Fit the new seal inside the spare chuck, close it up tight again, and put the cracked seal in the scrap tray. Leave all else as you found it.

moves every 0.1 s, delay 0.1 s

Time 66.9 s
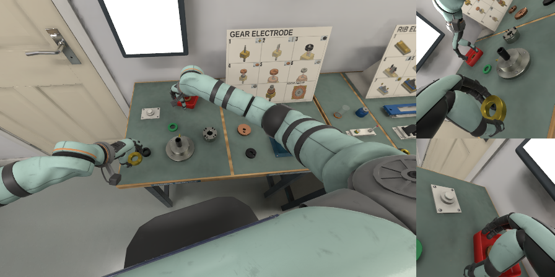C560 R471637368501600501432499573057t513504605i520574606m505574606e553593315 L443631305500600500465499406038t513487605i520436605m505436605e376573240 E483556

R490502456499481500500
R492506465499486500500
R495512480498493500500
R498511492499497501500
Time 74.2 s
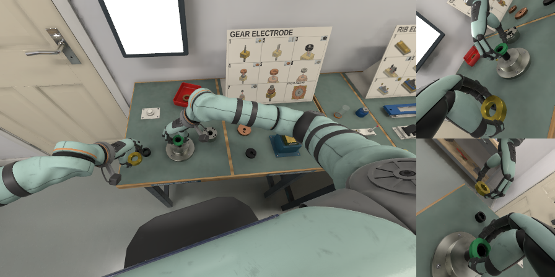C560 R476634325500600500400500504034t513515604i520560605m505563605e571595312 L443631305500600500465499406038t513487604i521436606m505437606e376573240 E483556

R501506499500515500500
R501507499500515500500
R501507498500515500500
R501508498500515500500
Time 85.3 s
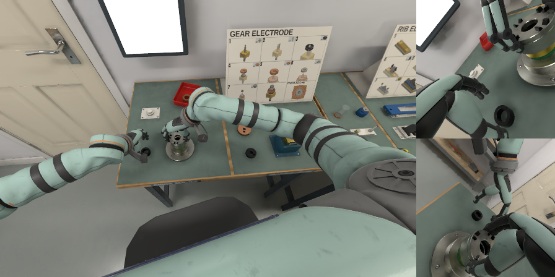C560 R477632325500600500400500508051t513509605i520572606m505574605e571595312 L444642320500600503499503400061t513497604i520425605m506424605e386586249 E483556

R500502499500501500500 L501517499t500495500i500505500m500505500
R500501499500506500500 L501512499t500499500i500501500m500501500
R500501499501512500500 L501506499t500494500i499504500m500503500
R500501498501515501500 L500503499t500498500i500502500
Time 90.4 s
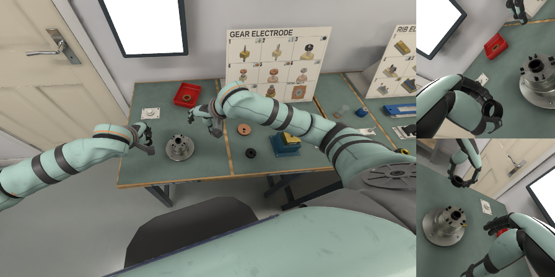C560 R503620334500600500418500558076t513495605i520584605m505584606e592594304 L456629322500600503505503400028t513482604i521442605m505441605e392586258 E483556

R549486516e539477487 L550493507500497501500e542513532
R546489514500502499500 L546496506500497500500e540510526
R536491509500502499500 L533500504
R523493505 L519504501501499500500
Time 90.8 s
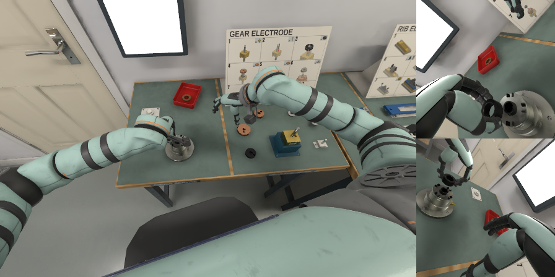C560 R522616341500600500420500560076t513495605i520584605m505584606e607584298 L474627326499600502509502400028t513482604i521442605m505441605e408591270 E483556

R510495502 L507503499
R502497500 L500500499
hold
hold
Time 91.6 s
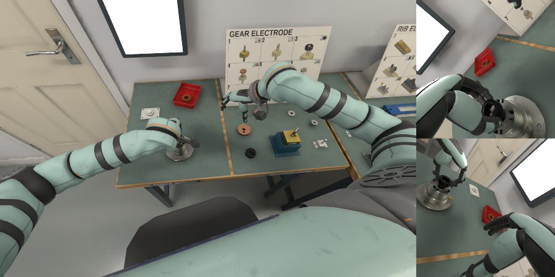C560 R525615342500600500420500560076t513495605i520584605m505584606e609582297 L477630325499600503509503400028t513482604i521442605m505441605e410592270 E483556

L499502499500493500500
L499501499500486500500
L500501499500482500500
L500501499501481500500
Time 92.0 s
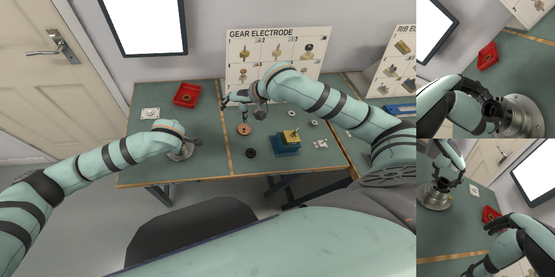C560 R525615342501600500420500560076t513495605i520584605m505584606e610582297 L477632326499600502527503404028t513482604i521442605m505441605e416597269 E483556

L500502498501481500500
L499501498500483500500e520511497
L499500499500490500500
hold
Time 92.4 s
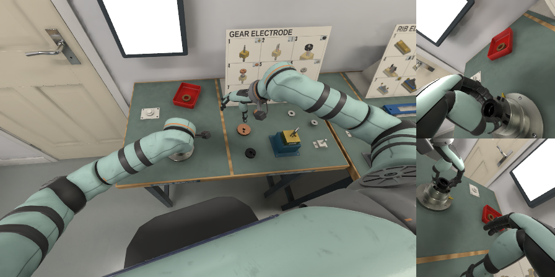C560 R525615342500600500420500560076t513495605i520584605m505584606e609582297 L476633326498600502548503413028t511482604i521442605m506440605e423602268 E483556

Lt504484496m499509497
hold
hold
L499499499500505500500
L499499499500511500500
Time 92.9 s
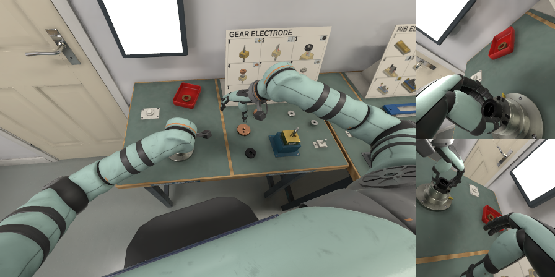C560 R525615342500600500420500560076t513495605i520584605m505584606e609582297 L476633326498600502548503412028t512482604i521442605m505440605e423602268 E483556

L499499499500518500500
L499499499500527500500
L499499499500539500500
L499499499500549499500e456463502
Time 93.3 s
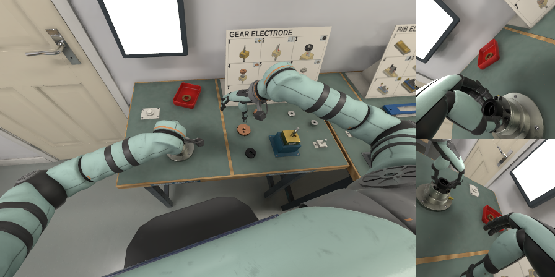C560 R525615342501600500420500560076t513495605i520584605m505584606e609582298 L477633326499600503507503400028t515482604i521441605m505441605e410592269 E483556

L499499498499553499500
L499499498499554499500
L499499498499553499500t498485497i498508499
L499499499500550499500
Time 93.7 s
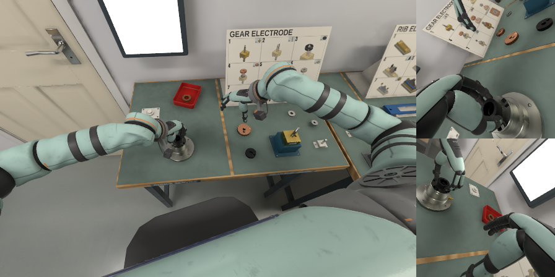C560 R525615342501600500420500560076t513495605i520584605m505584606e610582297 L476633325500600501433501426028t515481604i521441605m504440605e397575271 E483556

L498499500500548499500
L498499501500546499500
L498499501499547499500
L499499501499551499500
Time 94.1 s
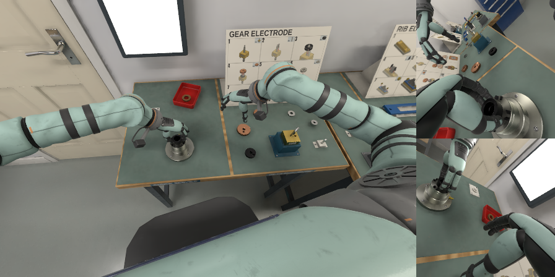C560 R525615342501600500420500560076t513495605i520584605m505584606e609582298 L475633325501600500401501488028t515481604i520441605m504441605e401570277 E483556

L499499501499554499500
L500499501500554499500t497485496
L500499501500554499500
L500499500500554500500
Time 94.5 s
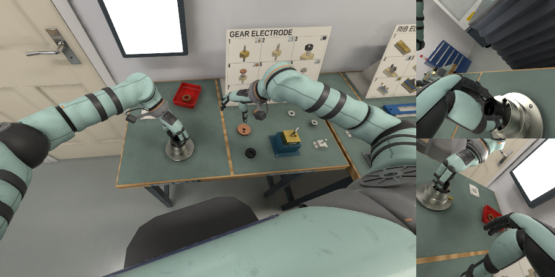C560 R525615342501600500420500560076t513495605i520584605m505584606e609582297 L475633325503600498417503556028t515481604i520440606m504440605e414572283 E483556

L501499500500554501500t496486496
L501499499500554501500
L501499499500554500500
L501499499500554500500
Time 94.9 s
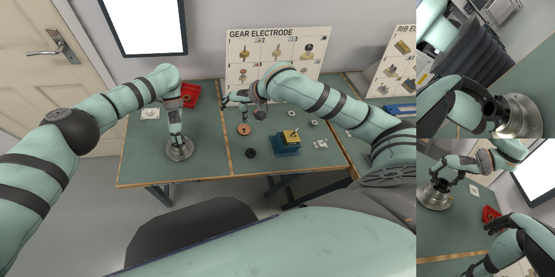C560 R525615342501600500420500560076t513495605i520584605m505584606e609582297 L475633326501600496494504600028t514481604i520440606m504440605e443570291 E483556

L501498499501548501500e528494501
L501498499501537501500
L501499499500524501500e510496500
L501499498500511500500
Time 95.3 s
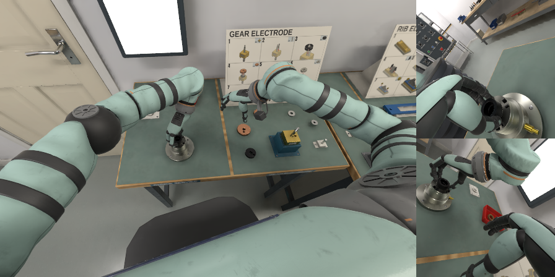C560 R525615342501600500420500560076t513495605i520584605m505584606e609582297 L475633326498600497546504589028t513481604i520440606m504440605e449568291 E483556

hold
hold
hold
L501498499500499500500t498493499i500505499m501505499
L501498499500495500500t500499500i500500501m500501500
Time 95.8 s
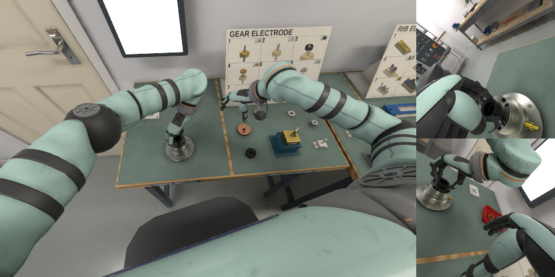C560 R525615342501600500420500560076t513495605i520584605m505584606e610582297 L475633326498600497550504586028t513481604i520440606m505440605e450567291 E483556

L501498498500475500500t500501500i500499500m500499500
L500499499501453500500t500502500i499499500m499499500
L499499499501444500500t500502500i499498500m500498500
L499498498500443499500t500503500i499498500m500497500
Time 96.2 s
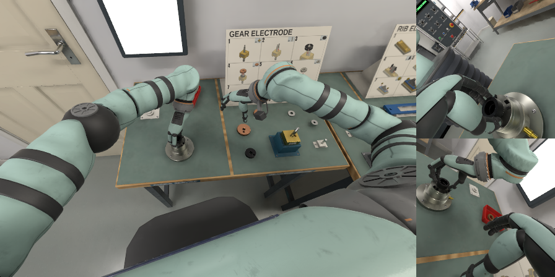C560 R525615342500600500420500560076t513495605i520584605m505584606e609582297 L475633326499600497504503600032t513482604i520437606m504438606e443568291 E483556

L499498498500443499500t500504500i500496499m500496500e446513491
L498497498500442499500i500497499m500497500e441519483
L498497498500442499500
L499498498501442499500m501500500
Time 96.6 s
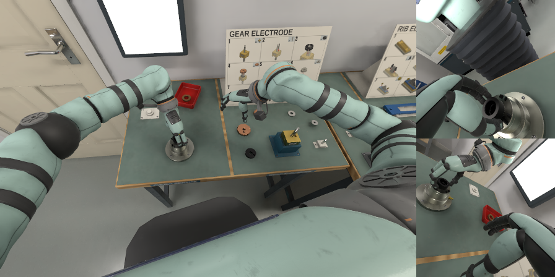C560 R525615341500600500420500560076t513495605i520584605m505584606e610582297 L475633325501600497426502567040t513486604i520434605m504434606e418574284 E483556

L499499498501442499500
L499498498501442499500i500501500
L499498498501445499500
L500499498501449499500
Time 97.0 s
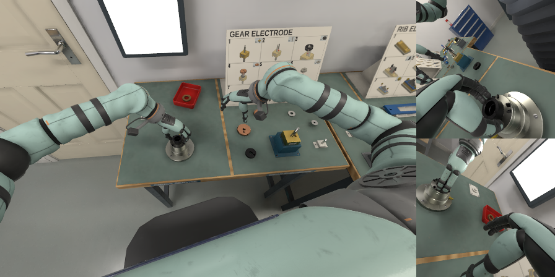C560 R525615342500600500420500560076t513495605i520584605m505584606e610582297 L476633325501600500400501496040t513487604i520434605m505434606e403575276 E483556

L501499497501450499500e489514484
L502498497501447499500
L501497499502444499500
L500497500502442500500
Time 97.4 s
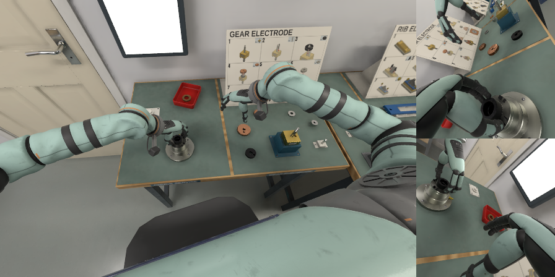C560 R525615342501600500420500560076t513495605i520584605m505584606e610582297 L476633325501600500440501420040t513487604i520434605m505434606e399583268 E483556

L501498500502441501500
L501498499502441501500
L501498499502450501500
L500498499502463502500
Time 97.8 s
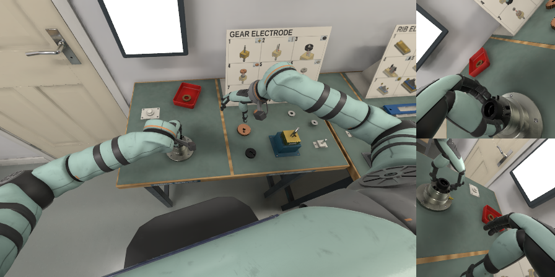C560 R525615342501600500420500560076t513495605i520584605m505584606e609582297 L476633326500600501523501403040t513487604i520434605m505434606e417599267 E483556

L500498498502478502500e528515497
L499498498501491501500
hold
hold
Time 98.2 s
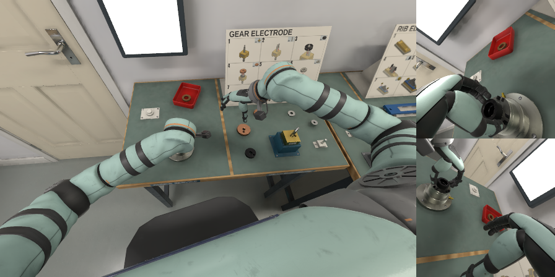C560 R525615342501600500420500560076t513495605i520584605m505584606e609582297 L476633326499600502549503413040t513487604i520434605m505434606e424603266 E483556

Lm500501500
Lt500495500i500505500m500506500
L500498498500501500500
L500498498i500505500m500506500
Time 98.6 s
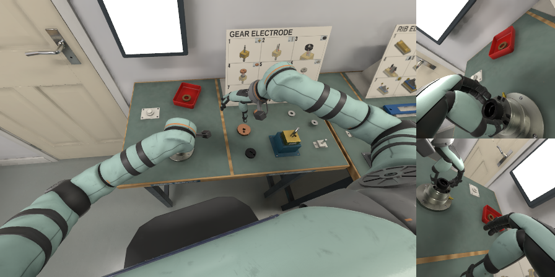C560 R525615342501600500420500560076t513495605i520584605m505584606e609582297 L476633326498600502549503413035t513485604i520437605m505437606e424603266 E483556

L500498499500501500500t499496500i500505500m500506500
L500498499500502500500t499500500i500501500m500502499
Lt500494499i500502499m500504498
L500499498501502500500t501487497i499505498m500506497
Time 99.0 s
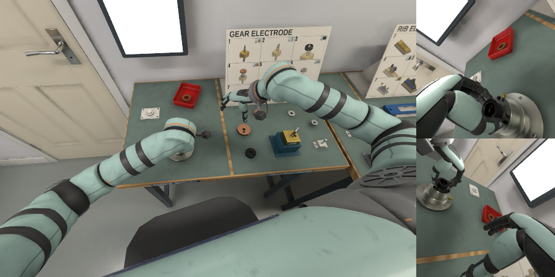C560 R525615342501600500420500560076t513495605i520584605m505584606e609582297 L477632326498600502547503412031t513484605i520440606m505440606e424603266 E483556

L500498498501504500500t501483496i499507498m500509497
L500498499500509500500
L500498499500518500500i499508499
L499498499500533500500
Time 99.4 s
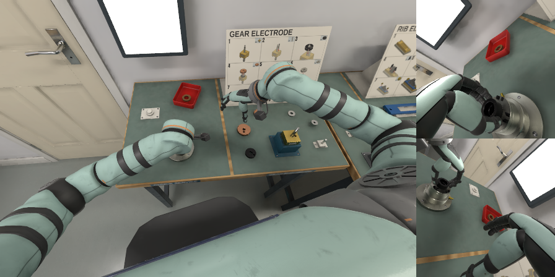C560 R525615342501600500420500560076t513495605i520584605m505584606e609582297 L477633326498600503540503408029t513481604i520440605m505440605e421601267 E483556

L499498499499547500500
L499498499499554499500e454459503
L499499499499556499500
L499499498499555499500
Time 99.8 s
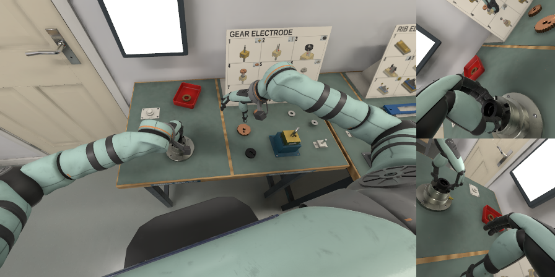C560 R525615342501600500420500560076t513495605i520584605m505584606e610582297 L477633325499600503477502403029t513482604i519441605m506440605e404587269 E483556

L499499498499553499500
L499499500499550499500
L499498501499548499500
L499498500499549499500
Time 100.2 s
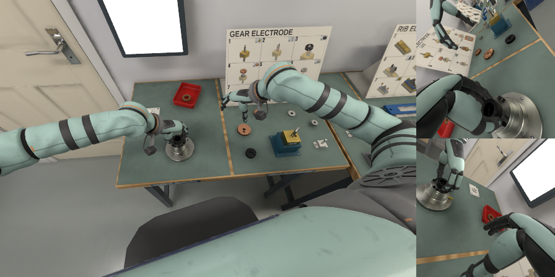C560 R525615342501600500420500560076t513495605i520584605m505584606e610582297 L476633325501600501409501458028t514482604i520441605m506440605e398570275 E483556

L500498500499553499500
L500498500499555498500
L500498500499556499500
L501498499499556500500
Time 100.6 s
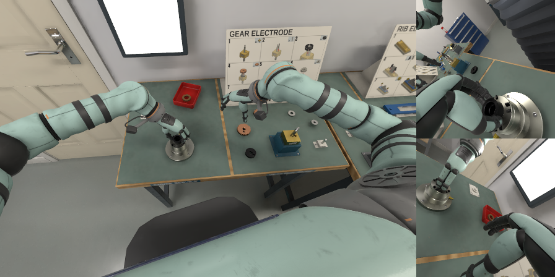C560 R525615342501600500420500560076t513495605i520584605m505584606e610582297 L475633325503600499407503536028t515481604i520440605m506440605e413573283 E483556

L501498499499555500500
L501498499500555500500
L501498498500556500500
L500498498500556501500t497485496
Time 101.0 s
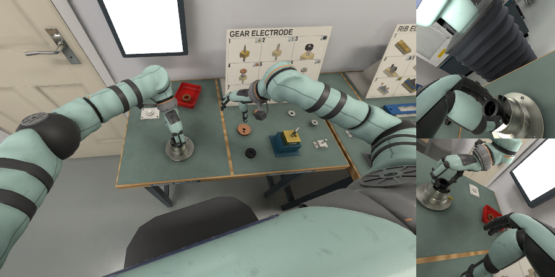C560 R525615342501600500420500560076t513495605i520584605m505584606e610582297 L475633325502600497464504593028t515481604i520440606m506440605e437570290 E483556

L501498499500556501500e546491502
L500498499500549501500
L500498499500537501500e516494499
L500498499500523501500
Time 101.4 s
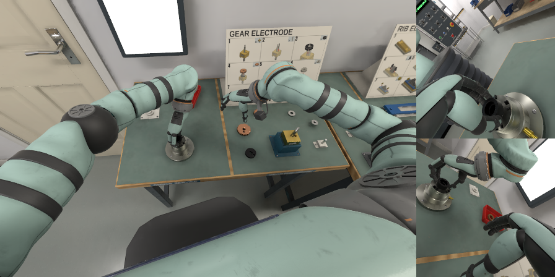C560 R525615342501600500420500560076t513495605i520584605m505584606e609582297 L475633326499600496538504592028t514481604i520440606m506440605e449568291 E483556

L500498498500510501500
hold
hold
Lt498487497i500508498
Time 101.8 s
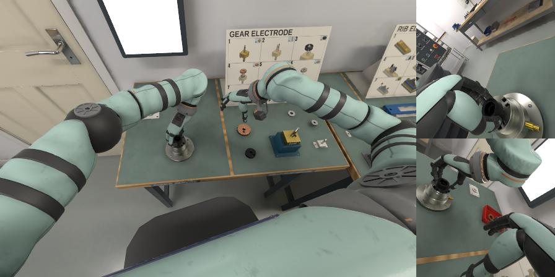C560 R525615342501600500420500560076t513495605i520584605m505584606e609582297 L475633326498600497551504586028t514481604i520440606m506440605e450567291 E483556

L500498498500499500500t499494499i500504499m500504499
L500497498501494500500t500501500i499500500m500499500
L500498498501475500500i499499500
L500498498500454500500t500501500i499498500m500498500
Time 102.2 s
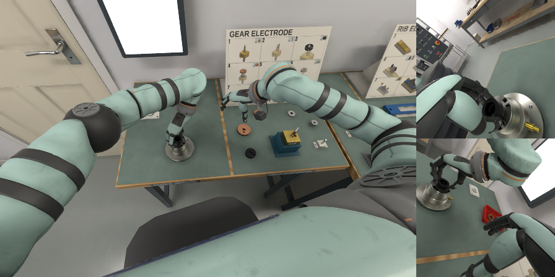C560 R525615342501600500420500560076t513495605i520584605m505584606e609582297 L475633326498600497535503594032t513483604i520438606m506438606e449567291 E483556

L499498499500444499500t500501500i500498500m500498500
L497499499500442500500t501503500i500497500m500496500e454512495
L497499498500442500500t500505500i500496500m500496500
L497498498501442499500t500504500i500497500
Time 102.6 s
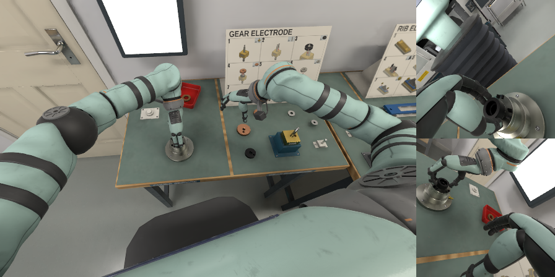C560 R525615341500600500420500560076t513495605i520584605m505584606e609582297 L475632325500600497451503587038t513485604i520435606m506435606e431571289 E483556

L498497499501442499500t499502500i500499500m500499500
L499498498500442499500
L499499498500442499500
L499499499501443499500
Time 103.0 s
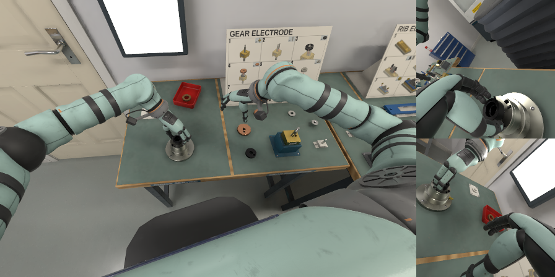C560 R525615341500600500420500560076t513495605i520584605m505584606e610582297 L476632325501600499402501518041t513487604i520434606m506434606e407574279 E483556

L499499498501447499500
L499499497501450499500
L501499496501452499500e488511484
L502498497501450499500e498533481
